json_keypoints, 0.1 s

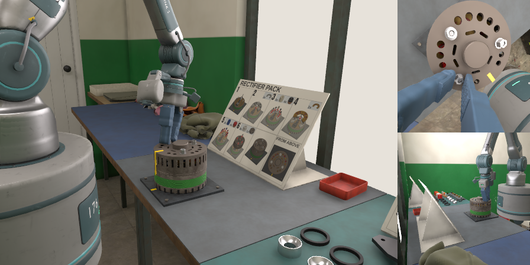R 327 243 132, -14 -22 -97, -52 -81 26, 17. Camera 328 -632 399, 10 96 -27, 99 -11 0
{"arm": {"points": [344.0, 268.8, 247.3, 336.3, 257.5, 126.7, 317.1, 227.7, 136.3]}}

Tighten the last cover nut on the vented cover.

{"arm": {"points": [344.3, 269.6, 246.2, 335.7, 255.1, 126.5, 320.3, 230.9, 134.2]}}
